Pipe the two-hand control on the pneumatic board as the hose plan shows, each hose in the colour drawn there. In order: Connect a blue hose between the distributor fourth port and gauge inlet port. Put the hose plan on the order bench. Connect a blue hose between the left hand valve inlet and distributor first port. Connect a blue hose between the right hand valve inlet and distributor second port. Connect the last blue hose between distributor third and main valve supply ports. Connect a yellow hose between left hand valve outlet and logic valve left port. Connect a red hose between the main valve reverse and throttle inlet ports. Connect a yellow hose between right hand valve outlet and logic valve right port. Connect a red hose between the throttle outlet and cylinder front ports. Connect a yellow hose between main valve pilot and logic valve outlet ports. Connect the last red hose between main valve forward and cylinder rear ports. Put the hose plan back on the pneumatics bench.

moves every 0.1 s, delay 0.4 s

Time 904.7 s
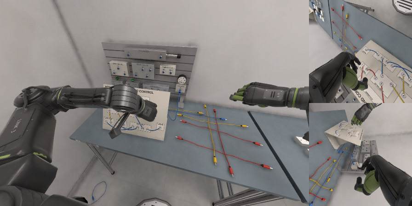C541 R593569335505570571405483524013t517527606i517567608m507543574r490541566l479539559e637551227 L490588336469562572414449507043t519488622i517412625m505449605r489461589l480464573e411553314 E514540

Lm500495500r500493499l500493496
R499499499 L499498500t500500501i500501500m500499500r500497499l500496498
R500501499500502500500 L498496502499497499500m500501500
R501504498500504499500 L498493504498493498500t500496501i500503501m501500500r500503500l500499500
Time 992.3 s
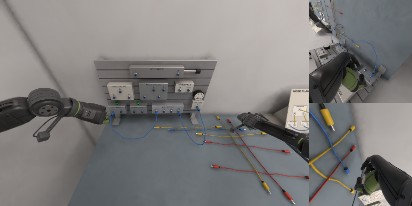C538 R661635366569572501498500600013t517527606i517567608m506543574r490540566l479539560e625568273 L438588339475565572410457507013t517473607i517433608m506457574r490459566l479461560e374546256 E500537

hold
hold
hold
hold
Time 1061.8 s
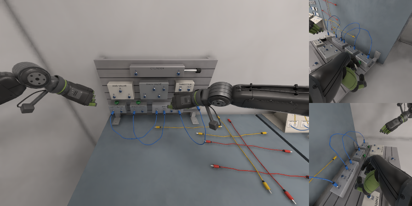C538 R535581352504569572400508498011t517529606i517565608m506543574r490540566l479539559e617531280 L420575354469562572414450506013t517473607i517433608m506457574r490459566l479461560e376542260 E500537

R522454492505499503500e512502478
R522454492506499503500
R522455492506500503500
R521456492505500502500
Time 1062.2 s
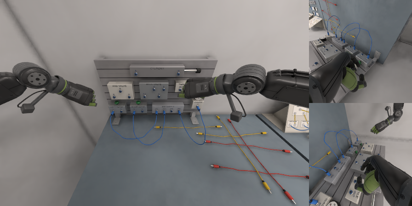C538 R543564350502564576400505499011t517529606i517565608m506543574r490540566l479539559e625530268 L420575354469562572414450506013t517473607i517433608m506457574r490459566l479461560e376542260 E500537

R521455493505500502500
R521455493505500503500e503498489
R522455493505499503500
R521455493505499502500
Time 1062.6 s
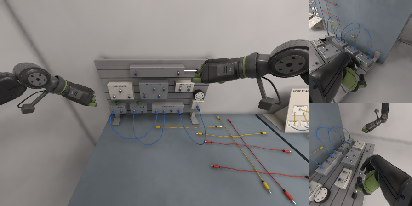C538 R553543346498557582400500498011t517529606i517565608m506543574r490540566l479539559e630532259 L420575354469562572414450506013t517473607i517433608m506457574r490459566l479461560e376542260 E500537

R521456493506500502500
R519459493505500503500
R517464493504500503500e499494496
R513472494503500501500
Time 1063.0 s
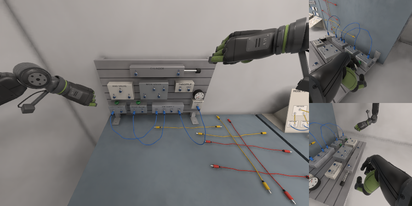C538 R562523344495551586400496497011t517529606i517565608m506543574r490540566l479539559e631532255 L420575354469562572414450506013t517473607i517433608m506457574r490459566l479461560e376542260 E500537

R509481496503500501500
R504490498
hold
R500499499
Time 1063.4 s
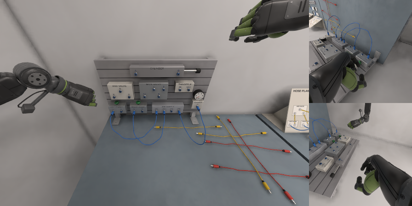C538 R570507342493545589400493496011t517529606i517565608m506543574r490540566l479539559e631530253 L420575354469562572414449506013t517473607i517433608m506457574r490459566l479461560e376542260 E500537

hold
hold
hold
R500499498
hold
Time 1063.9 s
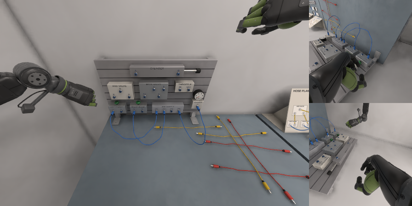C538 R571503341493543590400492496011t517529606i517565608m506543574r490540566l479539559e631529253 L420575354469562572414449506013t517473607i517433608m506457574r490459566l479461560e376542260 E500537

hold
B499500500
B492498500
R499499498 B480496500
B465493501
B453491502
B445489502
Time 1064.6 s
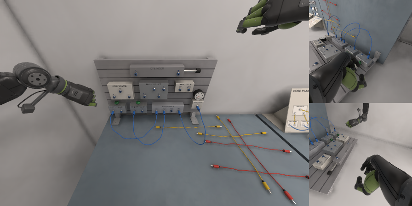C538 R571503341493543590400492496011t517529606i517565608m506543574r490540566l479539559e631529252 L420575354469562572414449506013t517473607i517433608m506457574r490459566l479461560e376542260 E500537

B441489501
B442489501
R500502506 B447489502
B456491502
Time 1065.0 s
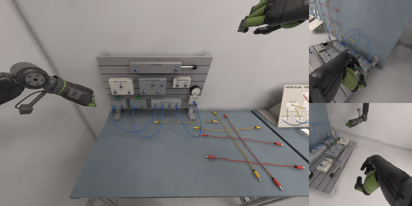C538 R571503339493543590400492496011t517529606i517565608m506543574r490540566l479539559e631530253 L420575353469562572414450506013t517473607i517433608m506457574r490459566l479461560e376542260 E500537

B467493501
B481496500
hold
hold
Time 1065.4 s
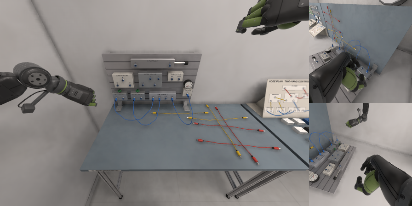C537 R571503341493543590400492496011t517529606i517565608m506543574r490540566l479539559e630530257 L420575355469562572414449506013t517473607i517433608m506457574r490459566l479461560e376542264 E500537

hold
hold
hold
hold
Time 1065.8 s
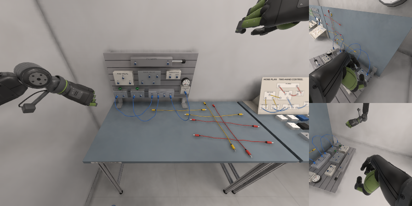C537 R571503342493542590400492496011t517529606i517565608m506543574r490540566l479539559e630530255 L419574355469561572414449506013t517473607i517433608m506457574r490459566l479461560e376542262 E500537

hold
hold
hold
hold
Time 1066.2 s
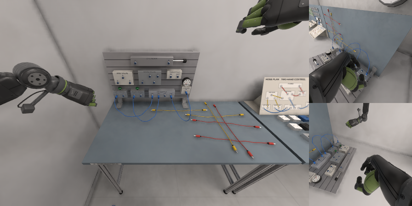C538 R571504341493543590400492496011t517529606i517565608m506543574r490540566l479539559e631529252 L420575354469562572414450506013t517473607i517433608m506457574r490459566l479461560e376542259 E500537

R500499498 E505502
R500498496 L500498497 E523508
E550518
E582529
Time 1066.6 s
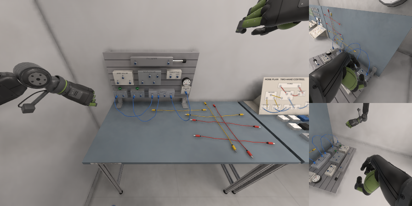C538 R571504341493543590400492496011t517529606i517565608m506543574r490540566l479539559e631529253 L420575354469562572414449506013t517473607i517433608m506457574r490459566l479461560e376542260 E500537

E612539
E637547
E652552
E659554
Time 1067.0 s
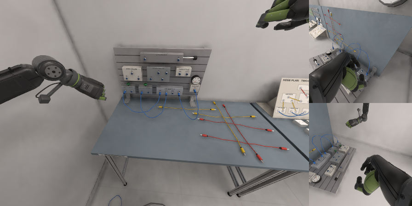C539 R580503335500543590400492504011t517529606i517565608m506543574r490540566l479539559e633529243 L430574361475562574415449513013t517473607i517433608m506457574r490459566l479461560e379542270 E505539

E656554
E643549
E622542
E593532
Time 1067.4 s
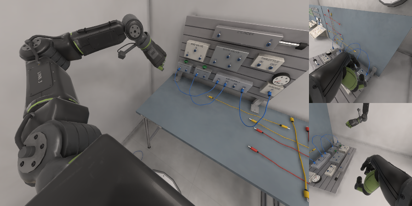C550 R624499284546543578416492554011t517529606i517565608m506543574r490540566l479539559e623525178 L508570382516562577433449554013t517473607i517433608m506457574r490459566l479461560e418538330 E535549

E559521
hold
hold
hold
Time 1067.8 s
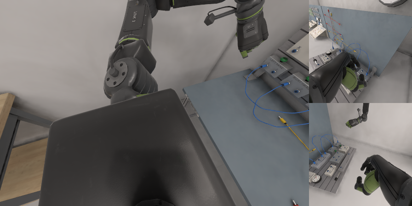C563 R631495199585543531469492595011t517529606i517565608m506543574r490540566l479539559e562521118 L604566349561562549483449585013t517473607i517433608m506457574r490459566l479461560e501533365 E574563

hold
hold
hold
hold
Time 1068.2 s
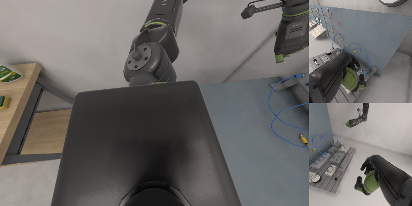C566 R625494182588543518483492598011t517529606i517565608m506543574r490540566l479539559e545520112 L620565334568562540495449586013t517473607i517433608m506457574r490459566l479461560e521532365 E583566

E490496
E465488
E432476
E399465
E374456
E362451
E364452
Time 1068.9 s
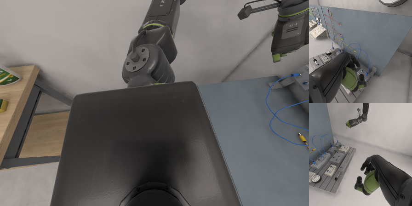C566 R626494184588543520482492598011t517529606i517565608m506543574r490540566l479539559e547520112 L618565336567562541494449586013t517473607i517433608m506457574r490459566l479461560e518533366 E582565

E380458
E408468
E444480
hold
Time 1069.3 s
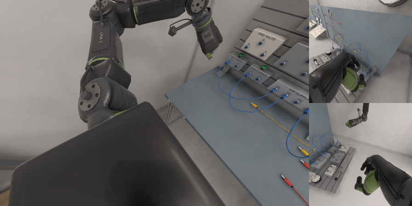C556 R635497246568543560437492577011t517529606i517565608m506543574r490540566l479539559e600523145 L555568375539562568453449573013t517473607i517433608m506457574r490459566l479461560e454536353 E553555

hold
hold
hold
hold
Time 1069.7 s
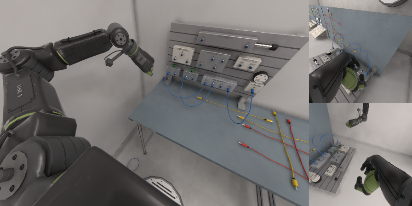C547 R616500298535543583410492543011t517529606i517565608m506543574r490540566l479539559e628526192 L488571381506562578427449545013t517473607i517433608m506457574r490459566l479461560e406539317 E528547

hold
L496502500499497499500
L492507501499495498500
L488512501498492496500
L486515501497489495500
